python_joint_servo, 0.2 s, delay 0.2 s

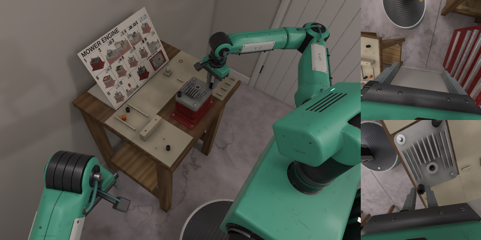R joints 90 73 -88 123 -89 92 -28, 463 -361 159, 0 0 -100, 97 -22 0, 24. L joints 110 65 -81 124 -66 107 -116, 420 298 330, 0 0 -100, 0 100 0, 110. Torso joints 649. Base. Camera 181 337 971, 29 -47 -83, -82 -58 4
right.servo_j([1.578, 1.283, -1.533, 2.141, -1.547, 1.601, -0.486])
right.gripper.move(0.024)
left.servo_j([1.928, 1.134, -1.411, 2.169, -1.161, 1.874, -2.030])
left.gripper.move(0.110)
torso.move(0.649)
base.move(0.000, 0.000, 0.000)

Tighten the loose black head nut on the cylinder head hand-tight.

right.servo_j([1.552, 1.282, -1.517, 2.145, -1.561, 1.601, -1.412])
left.servo_j([1.921, 1.137, -1.414, 2.175, -1.167, 1.867, -2.031])
torso.move(0.653)
